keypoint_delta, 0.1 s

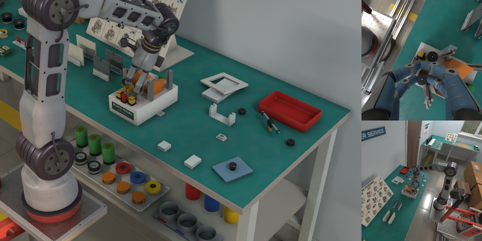R -126 979 1513, -36 93 9, 24 0 97, 0, tips 18 -7 143, 18 4 141, -18 17 146, -18 -17 146. Base. Camera 1100, 1 59 80, 100 -2 0

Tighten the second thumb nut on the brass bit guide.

R499500496501500515507500513t500512493i500483490m500468483r500532483 B500500500
